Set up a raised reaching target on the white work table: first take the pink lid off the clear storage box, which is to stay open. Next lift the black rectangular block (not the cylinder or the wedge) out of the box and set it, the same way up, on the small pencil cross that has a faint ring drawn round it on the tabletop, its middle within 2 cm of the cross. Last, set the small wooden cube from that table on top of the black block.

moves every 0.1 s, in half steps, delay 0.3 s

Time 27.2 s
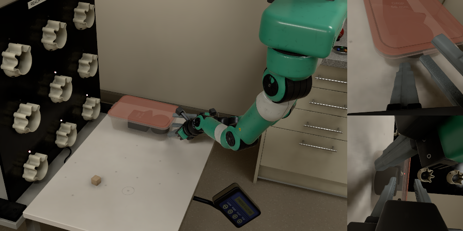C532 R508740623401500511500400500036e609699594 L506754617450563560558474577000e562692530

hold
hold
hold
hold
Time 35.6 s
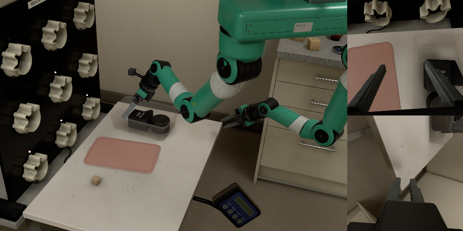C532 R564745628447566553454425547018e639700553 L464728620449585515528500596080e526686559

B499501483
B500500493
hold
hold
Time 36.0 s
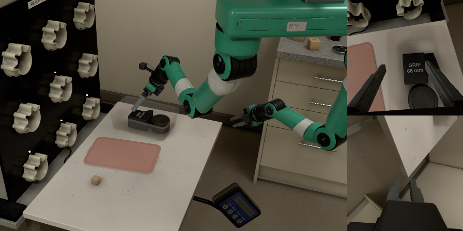C532 R573745630453566559459425551018e640700547 L473728632451585520538500592080e528686566

hold
hold
L497526512
L494554527
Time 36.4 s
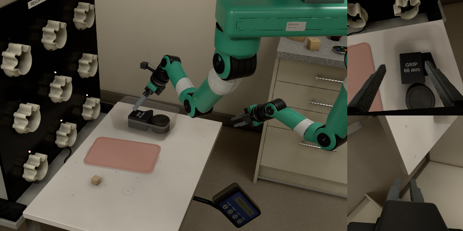C532 R574745630453566559459425551018e641700547 L473728633451585521539500592080e529686567

L493578534
L494586531500498500500
L496580521
L497566512500500500500
L498546505
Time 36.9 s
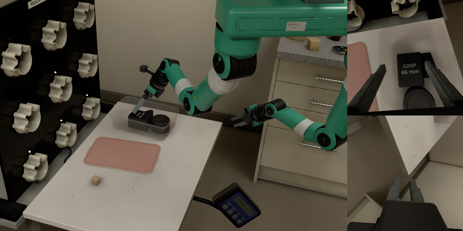C532 R574745630453566559459425551018e641700547 L472734636451585521538500592080e528684569

L499528503
hold
hold
hold
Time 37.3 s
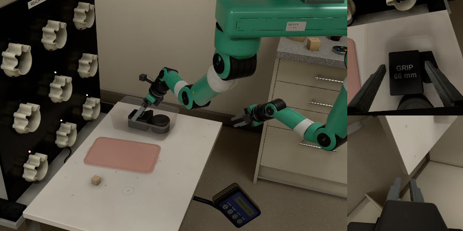C532 R574745630453566559459425551018e641700546 L472745639451585520538500593080e527681573

L500500500500500500460
L500500500500500500460
L500500500500500500460
L500500500500500500460
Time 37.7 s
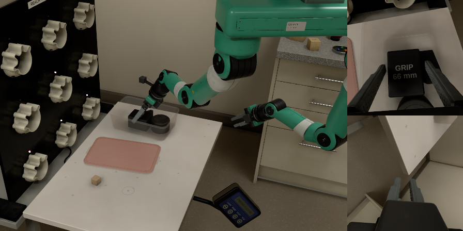C532 R574745630453566559459425551018e641700547 L471747639451585520538500592080e527681573

L500500500500500500490
L500500500500500500490
L500500500500500500490
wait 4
L500456500
L499410498
L499370492502498499500
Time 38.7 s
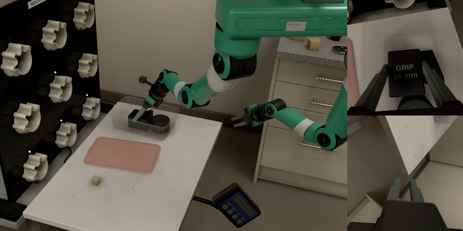C532 R574745630453566559459425551018e641700547 L471747639451585520538500592065e527681573

L496362476500494500500
L495390437500486500500
L493426397500476500500
L492464364499470498500
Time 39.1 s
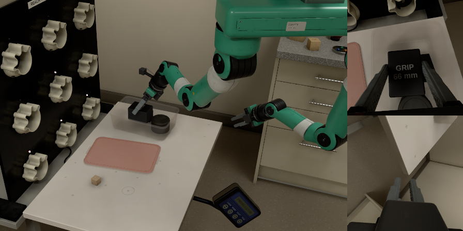C532 R574745630453566559459425551018e641700547 L471734638451585520538500593065e527682571

L490486348499466498500
L489496342497464499500
L488504340498462501500
L490510339498462501500
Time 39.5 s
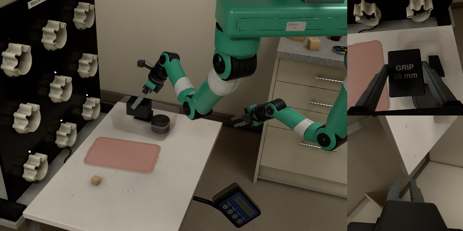C532 R574745630453566559459425551018e641700547 L471723624449585515528499596065e528687565

L490514339498462501500
L491520341498464501500
L491524341498464501500
L491528341497464499500
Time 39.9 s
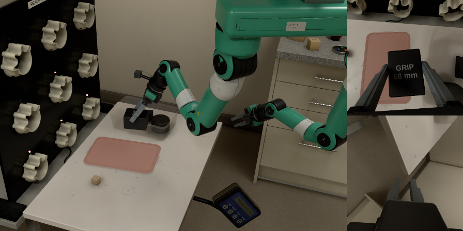C532 R574745630453566559459425551018e641700547 L469723600447585506509499600065e531694553

L492530343498464501500
L492532343500464500500
L492532343500464500500
L494532342498464501500
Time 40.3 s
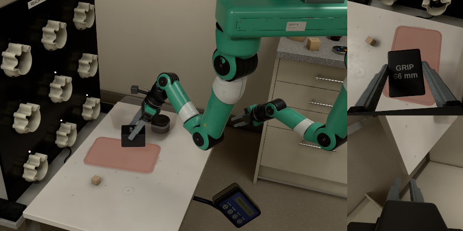C532 R574745630453566559459425551018e641700547 L468727576448585495491500600065e536699540

L493536346498464501500
L495554365498468501500
L497572390498474501500
L500564428
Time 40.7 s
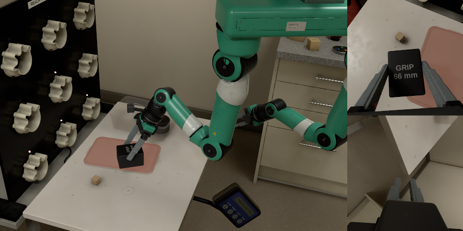C532 R574745630453566559459425551018e641700547 L467732552449585486472499596065e543701529

hold
L500516485500496500500
L500504496
hold
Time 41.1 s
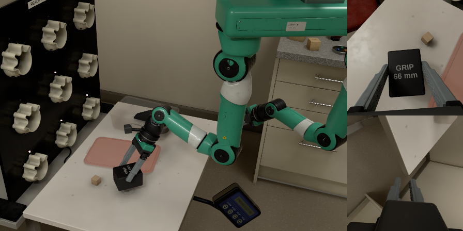C532 R574745630453566559459425551018e641700547 L467741536451585479460500592065e550701525

hold
L500514500
L500526500
L500532500
L500528500
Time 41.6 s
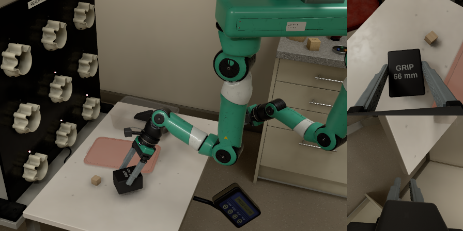C532 R574745630453566559459425551018e641700547 L467743534452585479459500591065e551701524

L500520500500502500500
L500512500500502500515
hold
hold
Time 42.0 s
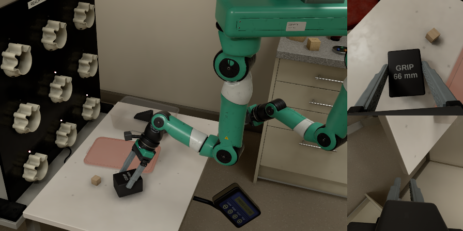C532 R574745630453566559459425551018e641700547 L467747534452585478459500591065e551701524

hold
hold
hold
hold
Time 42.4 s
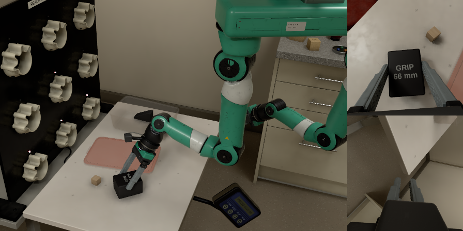C532 R574745630453566559459425551018e641700547 L467748534451585478460500592065e552701524

hold
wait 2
L502460506500496500500
L500426511500490500493
L480422519500480500500
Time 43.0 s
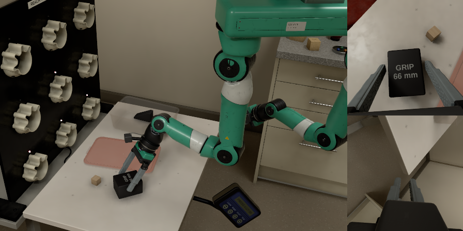C532 R574745630453566559459425551018e641700547 L467748534452585479460500592080e552701524

L460444524501468497486
L440472528501460497500
L433488531503454497494
L428498531503454497500
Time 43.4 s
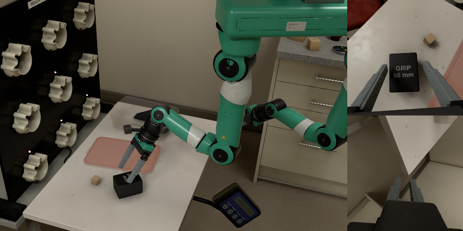C532 R574745630453566559459425551018e641700547 L466739536453585476455500589067e549701525

L428500531503452497494
L426502531503454497500
L429506532503454497496
L435526526504458498500
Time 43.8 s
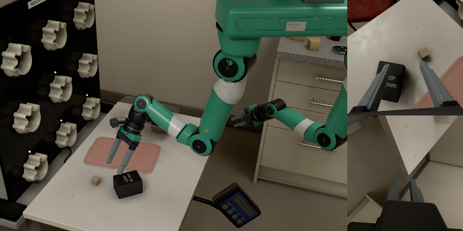C532 R574745630453566559459425551018e641700546 L456737540461586467435500576054e533699533

L443544520502464499500
L461542510
L478528505
hold
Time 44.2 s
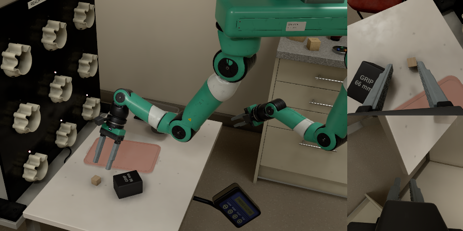C532 R574745631453566559459425551018e641700546 L445740545472587460419500558050e517692542

hold
L500502500
hold
L499506498
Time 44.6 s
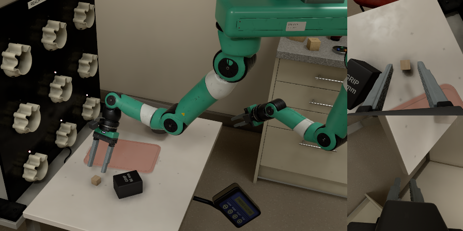C532 R574745630453566559459425551018e641700547 L441744546475587458415500552050e510688545

L498532494502502499500
L493558490
L493570490502502499500
L495564493
L497546497
